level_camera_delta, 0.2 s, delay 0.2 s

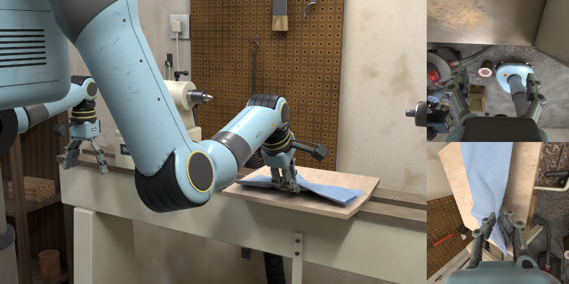R 173 344 1093, 30 80 51, -42 60 -69, 2. L -351 388 1362, 0 100 0, 86 0 -51, 104. Camera 1297, 0 22 98, 100 0 0

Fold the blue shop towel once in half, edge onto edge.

R498500496492500506525
